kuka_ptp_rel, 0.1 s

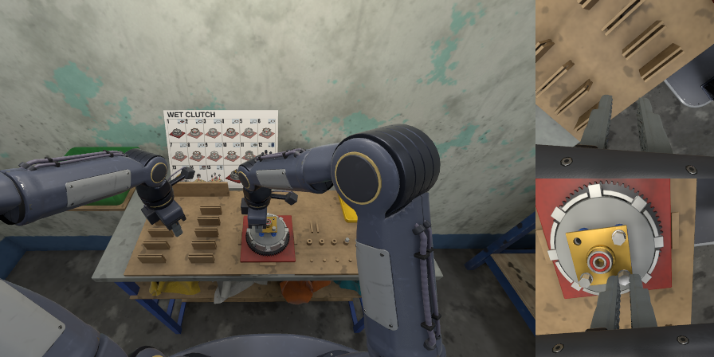R joints -38 47 -10 93 -12 52 131, 447 20 113, 0 1 -100, -100 4 0, 9. L joints 23 19 28 109 -34 60 -22, 413 246 163, 0 0 -100, -71 -70 0, 24. Torso joints 588. Base. Camera 54 1 723, 70 -1 -72, -1 -100 0

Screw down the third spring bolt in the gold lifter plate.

R: PTP_REL {A1 0.20, A2 0.04, A3 0.11, A4 -0.16, A5 0.12, A6 0.12, A7 1.32}
R: GRIP(24.0)
